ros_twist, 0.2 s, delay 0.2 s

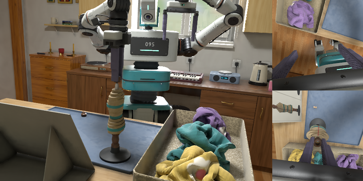R 596 -173 322, 0 0 -100, -90 44 0, 23. L 280 120 455, 0 0 -100, 0 -100 0, 128. Base. Camera 1514 -179 514, -96 8 -25, 7 100 4

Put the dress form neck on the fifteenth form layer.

right_twist: {linear: {x: 0.000, y: 0.000, z: -0.028}, angular: {x: 0.00, y: 0.00, z: 0.00}}
right_gripper: {position: 0.016}
left_twist: {linear: {x: 0.000, y: 0.000, z: 0.000}, angular: {x: 0.00, y: 0.00, z: 0.00}}
left_gripper: {position: 0.128}
cmd_vel: {linear: {x: 0.000, y: 0.000}, angular: {z: 0.00}}
